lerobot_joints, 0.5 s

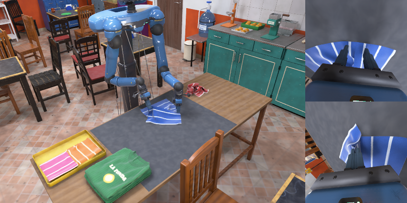R joints -19 -23 128 -12 -76 -67, 393 -156 893, 52 -4 -85, -85 6 -52, 3. L joints -21 20 79 0 -98 -108, 524 43 841, 0 0 -100, 77 -64 0, 46. Torso joints 721. Base. Camera 1600 -1104 1981, -64 52 -56, 65 76 -3
{"right_j1.pos": -19.2, "right_j2.pos": -23.3, "right_j3.pos": 128.2, "right_j4.pos": -12.2, "right_j5.pos": -75.6, "right_j6.pos": -67.1, "right_grip.pos": 3, "left_j1.pos": -21.3, "left_j2.pos": 19.7, "left_j3.pos": 78.6, "left_j4.pos": 0.0, "left_j5.pos": -98.4, "left_j6.pos": -108.3, "left_grip.pos": 49, "t1.pos": 721.0, "forward.pos": 0.0, "left.pos": 0.0, "turn_left.pos": 0.0}

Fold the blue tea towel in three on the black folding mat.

{"right_j1.pos": -19.1, "right_j2.pos": -23.2, "right_j3.pos": 128.1, "right_j4.pos": -12.2, "right_j5.pos": -75.5, "right_j6.pos": -67.1, "right_grip.pos": 2, "left_j1.pos": -21.2, "left_j2.pos": 19.2, "left_j3.pos": 73.6, "left_j4.pos": 0.1, "left_j5.pos": -92.9, "left_j6.pos": -104.9, "left_grip.pos": 43, "t1.pos": 720.9, "forward.pos": 0.0, "left.pos": -0.2, "turn_left.pos": 0.0}
